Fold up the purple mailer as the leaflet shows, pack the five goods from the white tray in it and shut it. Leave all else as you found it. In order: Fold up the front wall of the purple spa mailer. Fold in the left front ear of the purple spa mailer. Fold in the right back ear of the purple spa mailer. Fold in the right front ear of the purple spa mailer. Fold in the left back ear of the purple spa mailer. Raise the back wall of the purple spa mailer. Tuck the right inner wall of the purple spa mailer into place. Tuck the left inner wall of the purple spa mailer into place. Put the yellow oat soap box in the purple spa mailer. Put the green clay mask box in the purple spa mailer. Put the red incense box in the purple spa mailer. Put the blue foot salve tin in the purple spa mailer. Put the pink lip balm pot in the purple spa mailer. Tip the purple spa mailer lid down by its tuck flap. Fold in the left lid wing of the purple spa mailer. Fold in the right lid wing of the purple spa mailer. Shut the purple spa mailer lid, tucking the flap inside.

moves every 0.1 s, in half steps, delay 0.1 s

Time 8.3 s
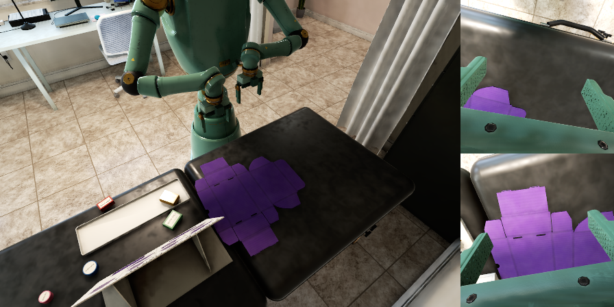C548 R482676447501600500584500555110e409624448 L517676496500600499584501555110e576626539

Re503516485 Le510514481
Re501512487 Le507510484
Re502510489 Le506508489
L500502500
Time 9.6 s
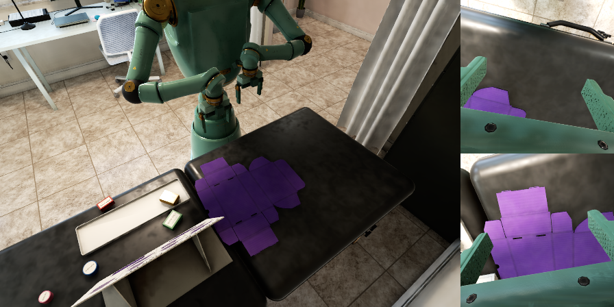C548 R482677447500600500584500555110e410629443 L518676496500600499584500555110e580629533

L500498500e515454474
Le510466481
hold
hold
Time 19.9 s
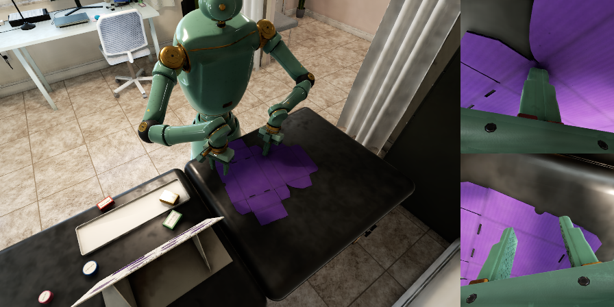C548 R486697402498600499412499548050e420661423 L537728453478593470580500440000e591673526

R510522479500454502500e517514504 L520502528
R510522481500454500500e513512503 L511484514505496497500
R509520484498454500500e516520509 L501460496503472495500
R505522487498454500500 L492446483501446494500
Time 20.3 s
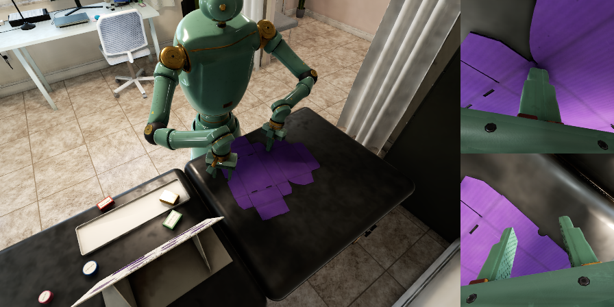C548 R488702397498600500401498513050e424665424 L541725457481594471583500444000e595671531

R504526491500454500500 L476464462497436495500
R504528491500454500500 L460488445495434495500
R502528491500454500500 L454500436491434498500
R501526496500456502500 L451502435487434499500
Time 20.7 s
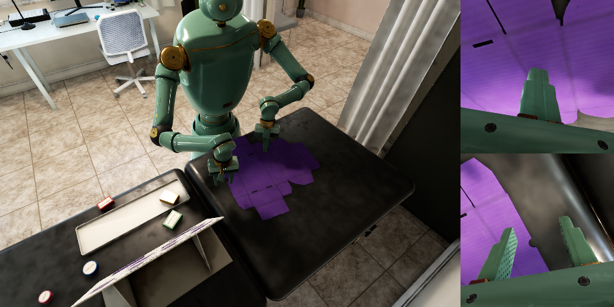C548 R489708395498600499403497478050e428670427 L535719447500593464599496489000e588671520

R502526500500462502500 L451504435484436499500
R500526500500472500500 L449504435482440500500
R500526498498484500500e508524517 L450504437484452499500
R500524500e508520517 L453504441486464501500e421498458
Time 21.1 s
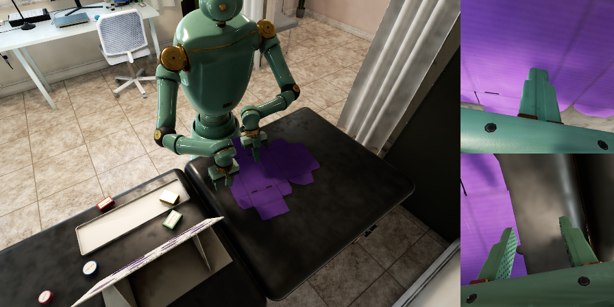C548 R489714394497600499412497454050e430675430 L524720432518589458593498536000e569676507

R500516502 L470502464490480500500
R500504502
L498500502
hold
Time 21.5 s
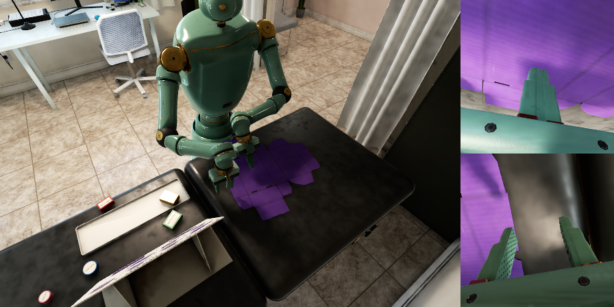C548 R489717394497600498412496453050e431677432 L519721426524587456588500548000e558675501

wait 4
R500498500
hold
R500498502
hold
R490508510500506500500 L490510502500508500500
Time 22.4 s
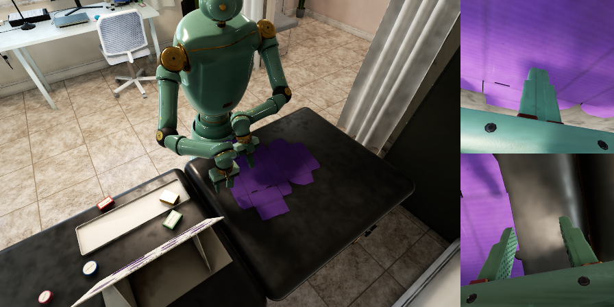C548 R490717394497600498412496453050e431677432 L519721426524587456588500547000e558675501

R475528526500514500500 L473528506500520500500
R470542533500516500500 L471538508500522500500
R475542526500514500500 L485536505
R487540517500508500500 L498526502
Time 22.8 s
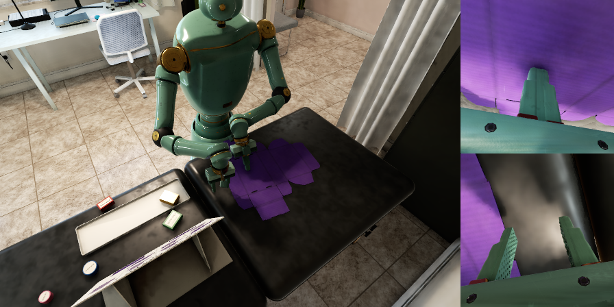C548 R485723399497600499408496461050e426680435 L515727427519587453593500537000e558677502

R495538507 L500520502
R498530500
hold
hold
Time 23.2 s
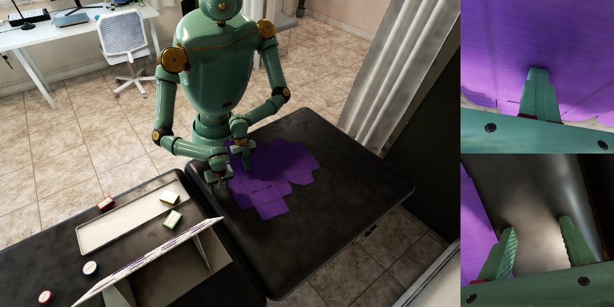C548 R484729401497600498407497463050e424683439 L514727427519586452593500536000e558677502

R509506502
R517504504
R526504509e521508504
R526500507500500500500e521508504
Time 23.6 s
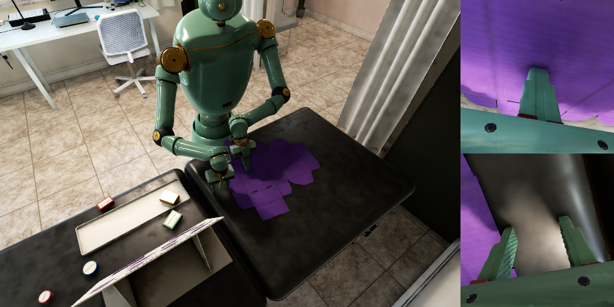C548 R485729401497600499407497463049e425683439 L514727427519586452593500536000e558677502

R517490504
R515480505
R518472506
R522470508
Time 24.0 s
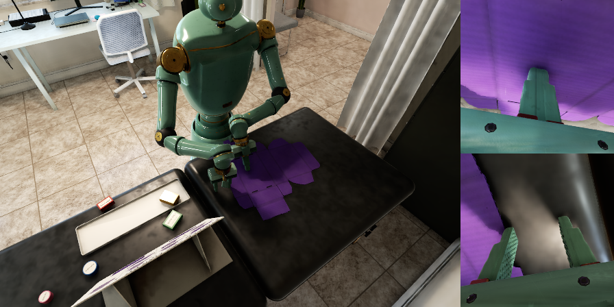C548 R487727402495600498407495464048e427684438 L515727427519586452593499537000e558677502

R524474509503500495500
R527478511503500493500 L498520500503502503500
R529480512
R525484511503498493500
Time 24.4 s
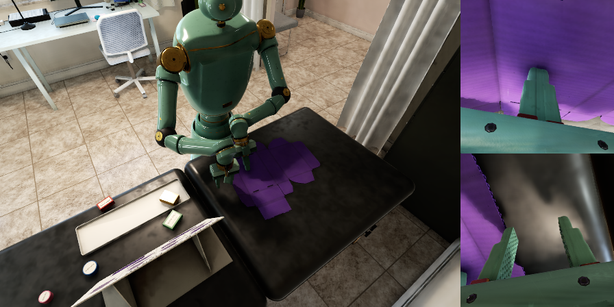C548 R490722403496600498407496464048e429681436 L515727427519586453593499536000e558677502

R491494494502500498500
R457506481500500502500
R459526482 L500520500
R475542489e489522523
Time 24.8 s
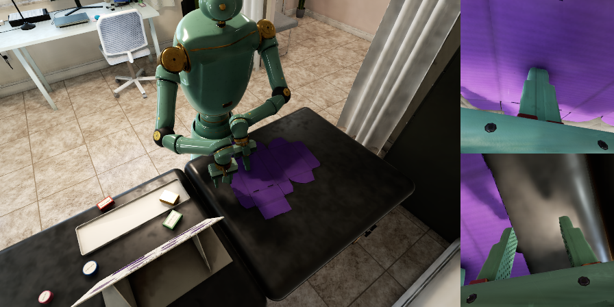C548 R487721402497600499407497463050e427681435 L515727427519586452593500536000e558677502

R489532494
hold
R500502498
hold
hold
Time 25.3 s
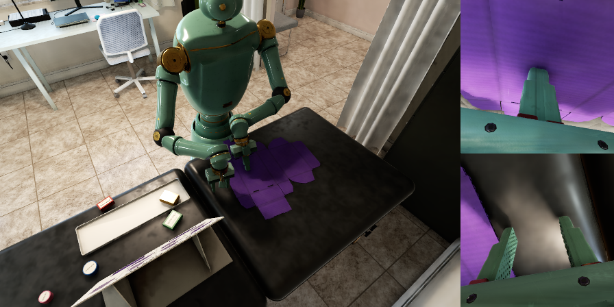C548 R485727401497600499407497463050e425683439 L515727427519586452593500536000e558677502

R508508500500498500500
R519514502500496500500
R522508506
R520500506
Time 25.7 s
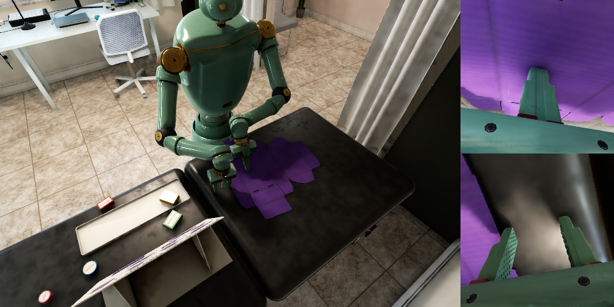C548 R487728402497600499408497462050e427684439 L515727427519586452593500536000e558677502

R513490503
R515482505 L498520498
R518478506
R522476508
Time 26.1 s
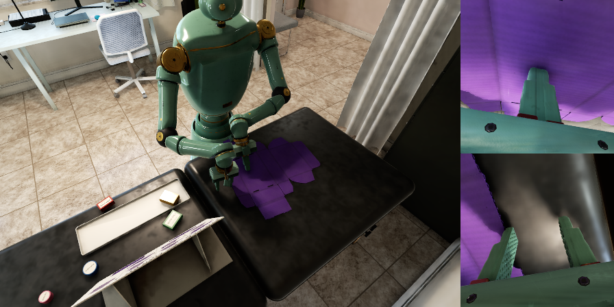C548 R489725402496600498408495462049e429683438 L515727427519586453593499536000e558677502

R527474511503500495500
R533476511503500493500
R538480514503500493500
R545484517505500493500
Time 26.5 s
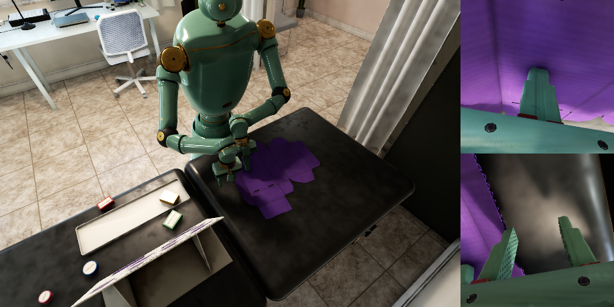C548 R493720404497600499408497462048e431681435 L515727427519586453593499536000e558677502

R549492520e531504503
R550502522501500496500
R547502519
R540496516
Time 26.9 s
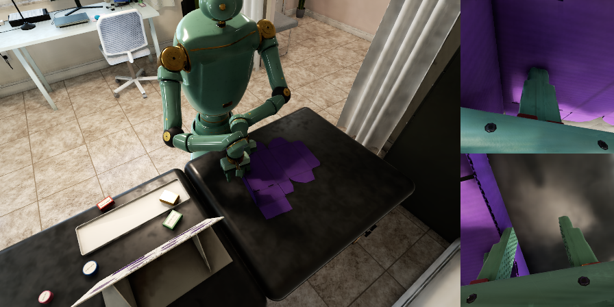C548 R502717408500600500408500461049e437680435 L515727427519586453593500536000e558677502

R524476509
R507458503
R495474497e488476480
R491508494e486492493
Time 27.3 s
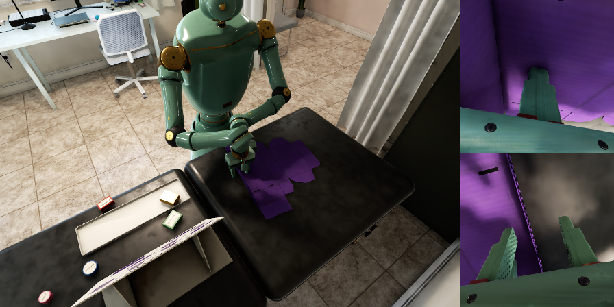C548 R506711410500600499408500461050e440678432 L515727427519586453593500536000e558677502

R495542497
R504558499
R515534505
R522502508500500500500
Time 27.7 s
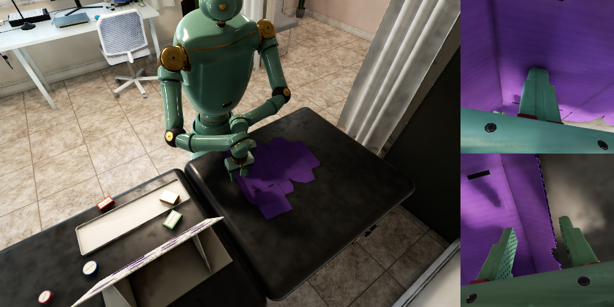C548 R506720410500600500408500461050e439680434 L515727427519586453593499536000e558677502

R522496508
R520502506
R515518503
R508530500
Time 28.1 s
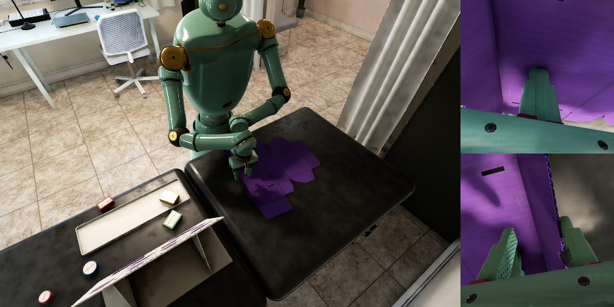C548 R510719411500600500408500462050e443679435 L515727427519586453593499536000e558677502

R502524502
hold
hold
hold
R504502499500500500460
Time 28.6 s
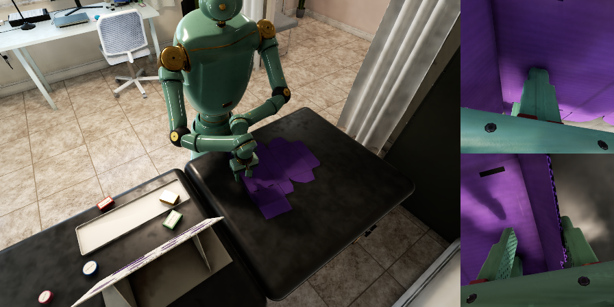C548 R510723411500600500408500462050e444681436 L515727427519586453593499536000e558677502

R506502499500498500460
R503502497500498500460
R502502498500500500480
hold
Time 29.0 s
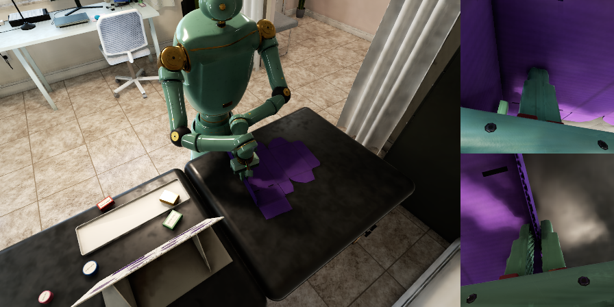C548 R511723411500600500408500461010e444681436 L515727427519586453593499536000e558677502

hold
hold
hold
L488486521508516500540e518492500
L479450545514534499540e537482500
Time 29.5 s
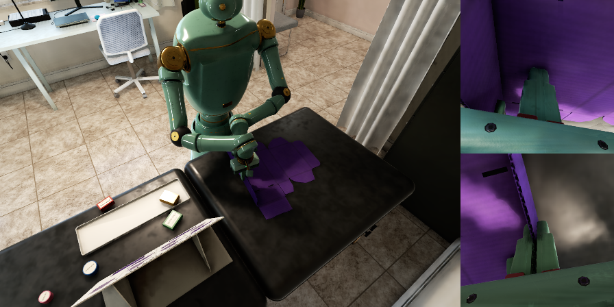C548 R511723411500600500408500461002e444681436 L515727427519586453593499536000e558677502

L490420557514542499540e550474504
R497502505500502500500 L508420564514542499519e559472510
R493502514500516500500 L542438565514544499500
R485502528500532502500 L577458565512544499500
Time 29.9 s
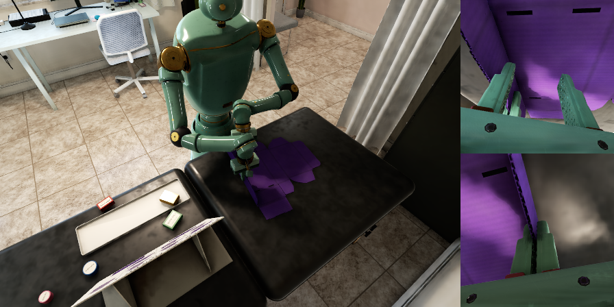C548 R511723411501600500408501461002e444681436 L513713439507590458600496507050e569673504

R486502548500550502500e480514510 L596468565510542500500
R487502564500564502500e480516512 L600472565510542500500
R495502573500570502500e488510511 L602474564508544500500
R508502576500572502500e500506508 L602474564506544501500
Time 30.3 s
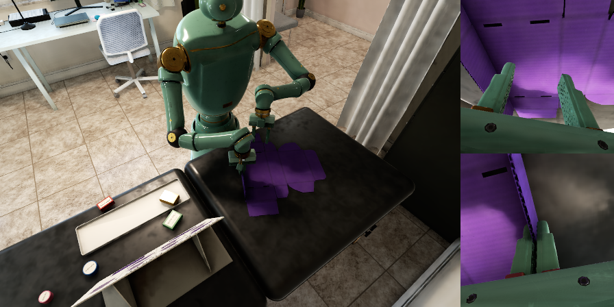C548 R508723421501600500400501497002e439684438 L532706454494593464596496474050e591667519

R523502577502570502500e516506507 L602474564504544501500
R534502574502570502500e532504507 L602472564503544503500
R548502572502572502500e547502510 L604472566503544503500
R555502566502568500500e556502513 L594478566501544504500
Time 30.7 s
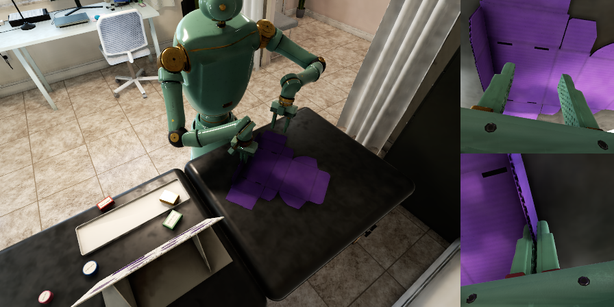C548 R513723438501600500414501551002e442685440 L555700468482594471582498443050e606659542

R550502553502556500500e552500513 L559502567499546504500
R540502534502540500500e541500512 L513530563497542505500
R522508518502520500500 L457552540499526504500
R508512507 L421560515500512502500
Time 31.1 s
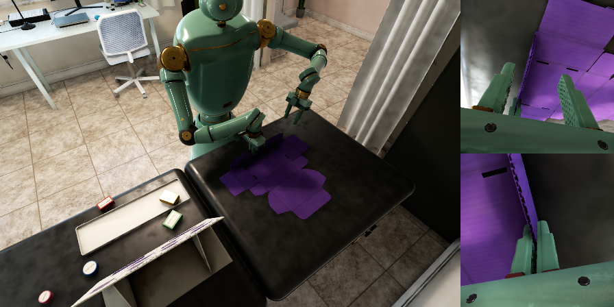C548 R523723449500600499443501582002e453685442 L567701482470593478559500419050e610654562

L441538502
hold
L500500500
R500514502
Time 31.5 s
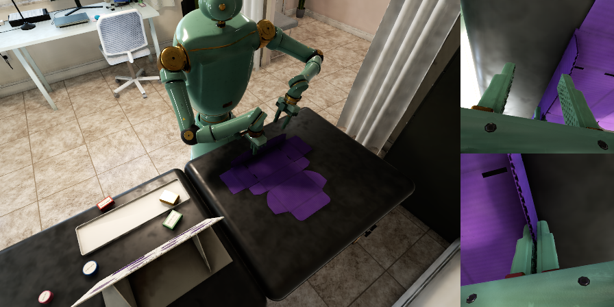C548 R524723449500600499445501584002e454685443 L556709484468593480555500416050e607660559

hold
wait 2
L502500498
hold
L502500498
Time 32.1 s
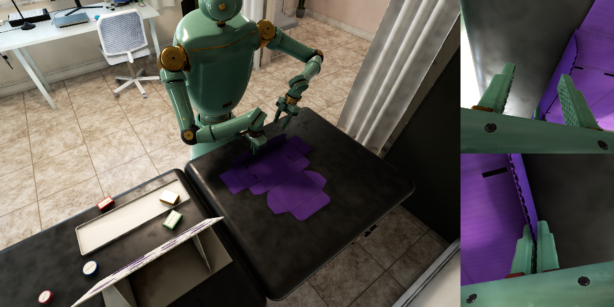C548 R524723449500600499445501584002e454685443 L556709484469593479555500416050e607660559

hold
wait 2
R500512502 L498540498
R500510502 L498574490
R500508502 L508558461
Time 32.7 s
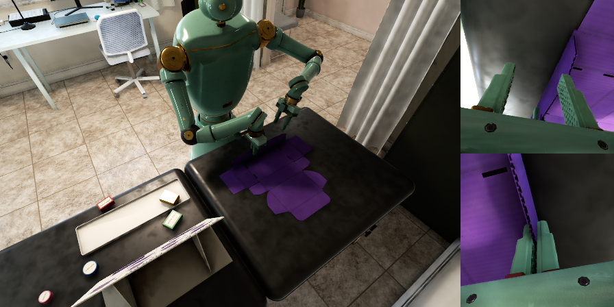C548 R524723449500600499445501584002e454685443 L556712484469593480555500416050e606662559

L516524433
L492508426
R498508502502500500500 L459504433
L441502445
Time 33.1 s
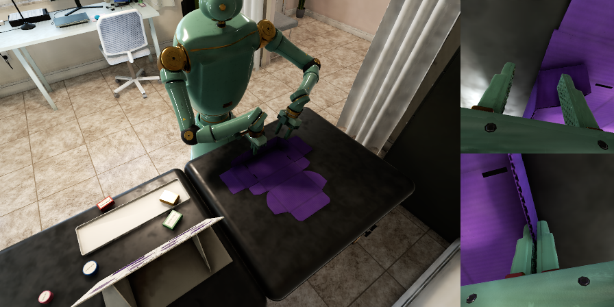C548 R524723449500600499446501584002e454685443 L556720472468593480555501416050e602668549

L441500462
L463498479
hold
L498500500
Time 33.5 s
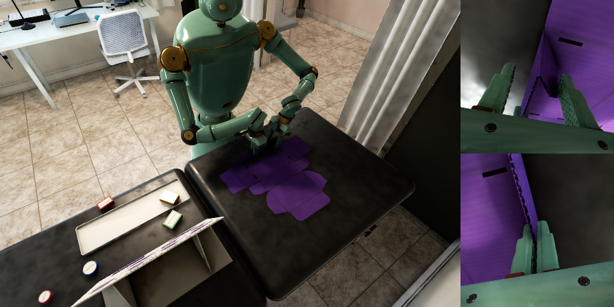C548 R524723449500600499446501584002e454685443 L545720463469593480555500416050e597671538

hold
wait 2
L498500502
hold
hold
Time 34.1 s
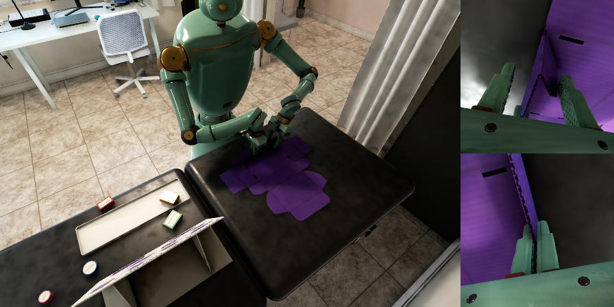C548 R524723449500600499446501584002e454685443 L545720463469593479555500416050e597672538

hold
R498508502502500502514 L500500500500502500460
R498508502502500502510 L500500500500502500460
R500504500502498500500 L500500500500500500471
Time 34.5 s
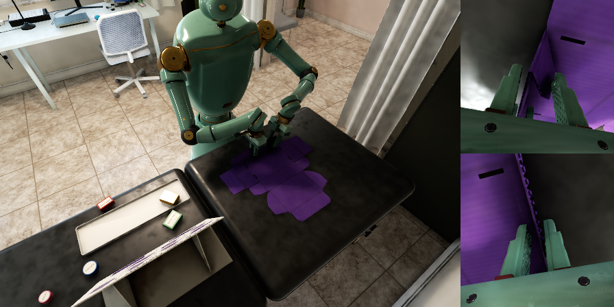C548 R524724450500600500446500584017e454685443 L545721463468593480554500416020e597672538

hold
hold
R500492500
R500456500 L498506500502500500497
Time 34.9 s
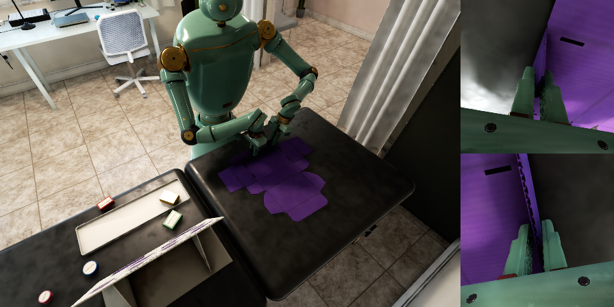C548 R524724450500600500445500584012e454685443 L545721463469593479554500416008e597672538

R499420494e509436439 L498510500
R488424464
R475448430500500502500
R466472401498500502500 L498510502
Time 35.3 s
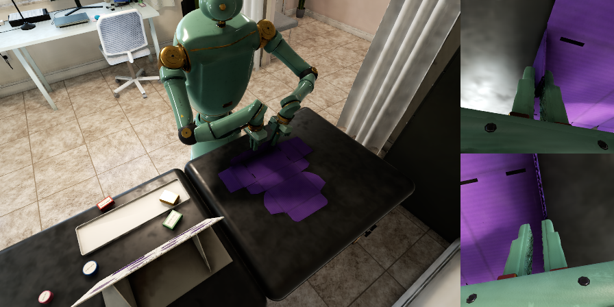C548 R522710444500600500445500584012e454675433 L545721462469593479554499416008e597672538

R463492385498500502500
R462502381498500502500e470498492
R464508381498500502500e482504500
R476528387
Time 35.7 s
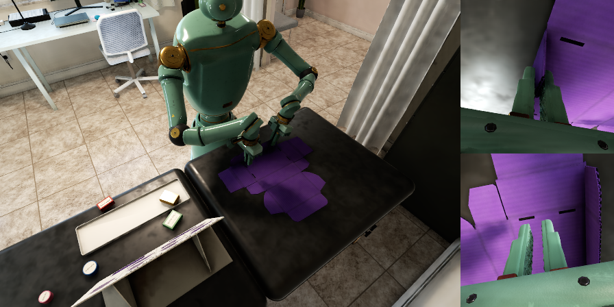C548 R515708419499600499445500584012e446671428 L545721462469593479555499416008e597672538

R488554394498500502500
R502574416
R511584438
R509572467
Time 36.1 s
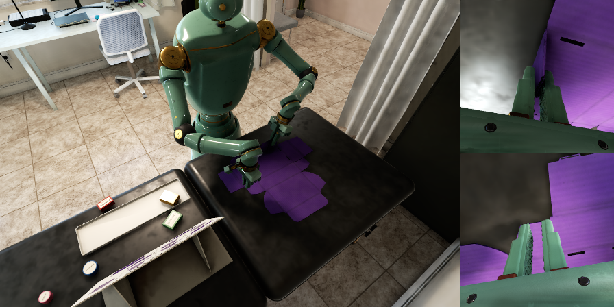C548 R513721398497600501445498584012e450674431 L545721462469593479555499416008e597672538

R506550489
R502526500496498499500
hold
R500508502
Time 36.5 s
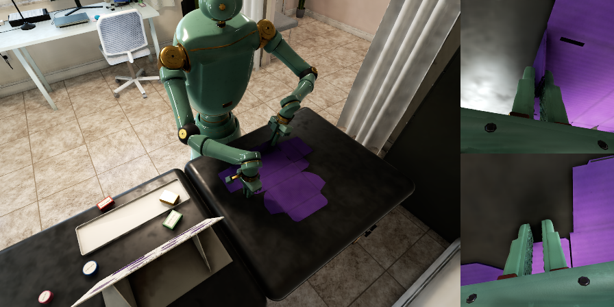C548 R514729395497600499445500583013e454675433 L545721462469593479555499416008e597672538

hold
R501508504500502500500
R499506513500506500500 L498512502
R498504521500510500500 L498514502
R507502523
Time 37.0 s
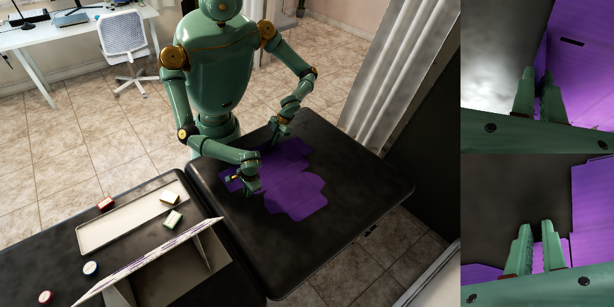C548 R514729396498600498446500584012e453676434 L545721462469593479555499416008e597672538

R516500517
R519490512
R519478514502500500500
R522472516
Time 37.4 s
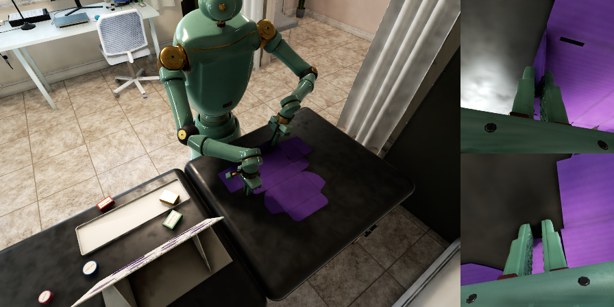C548 R515729398496600497449501586012e453676434 L545721463469593479555500416008e597672538

R525472519
R529472522505500495500 L498514498500502500500
R536472523505500493500 L496514499
R546478531505498493500
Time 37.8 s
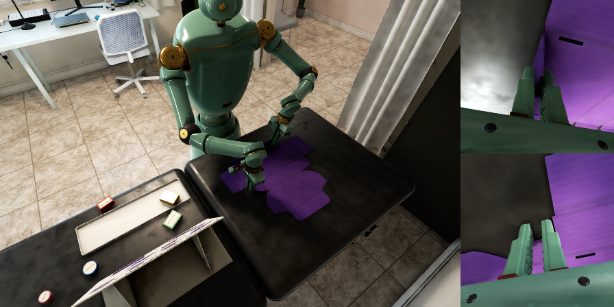C548 R517722399497600497450501586012e455674433 L545721463469593479555500417008e597672538

R555488535507500494500
R556502533
R553510529502500498500
R547522527
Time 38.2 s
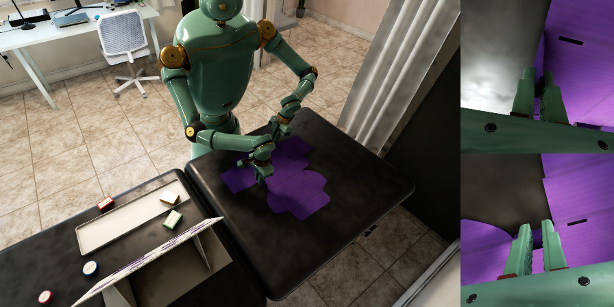C548 R528718406499600500449499586012e462673435 L545721463469593479555500417008e597672538

R540534522
R528540516
R516540509
R507526503
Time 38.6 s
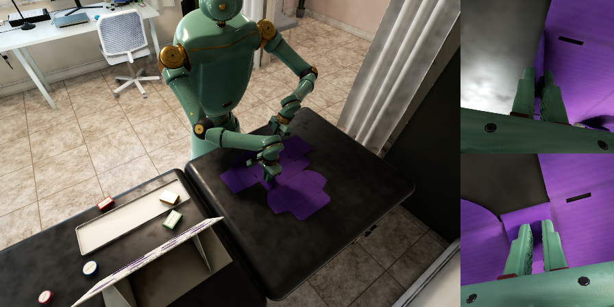C548 R536725411500600500449499586012e470673439 L545721463469593479555500417008e597672538

hold
R500504498500500500500 L500500500500500500500
hold
hold
